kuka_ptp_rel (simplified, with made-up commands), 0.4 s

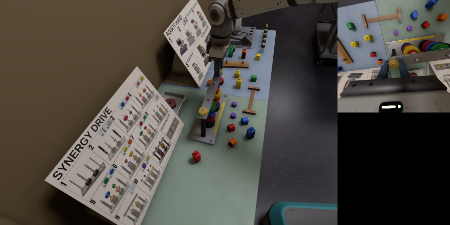R joints 43 45 70 0 65 158, 547 -447 155, 0 0 -100, 35 94 0, 27. Torso joints 471. Camera 621 206 638, 15 -66 -73, -99 -9 -12

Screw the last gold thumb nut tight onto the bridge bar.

PTP_REL {A1 -0.02, A2 0.00, A3 -0.10, A4 -0.03, A5 0.14, A6 -1.24}
GRIP(42.4)
